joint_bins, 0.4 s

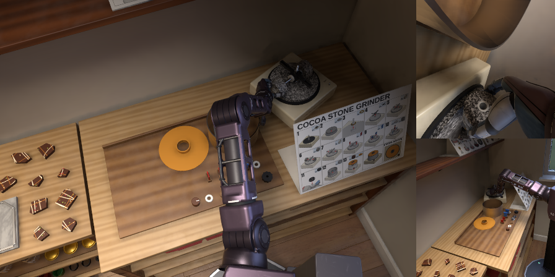R joints -32 116 -83 85 -2 -29 125, -14 -772 129, -72 -55 -42, 68 -70 -24, 62, tips 13 1 105, 20 75 105, 6 75 105, -9 36 47, -18 35 42. Torso joints 632. Base. Camera 87 -1 1156, 11 -46 -88, -99 -11 -7

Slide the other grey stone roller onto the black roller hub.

143 116 111 105 112 139 139 148 128 128 128 128 128 128 128 128 128 128 128 128 128 128 128 128 128 128 128
